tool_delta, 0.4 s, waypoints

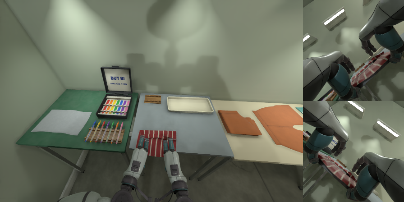R 92 625 245, 5 65 76, -13 -75 65, 62, tips 21 16 153, 30 99 154, 5 99 155. L -46 623 257, 5 65 76, -22 75 -62, 61, tips 21 -17 153, 30 -99 154, 6 -99 154. Base. Camera 643, 0 71 70, 100 0 0

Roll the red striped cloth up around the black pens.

R498514487500500500501t500500500i500500500 L499487488500500500499t500500500i500501500m500501500 B500500500
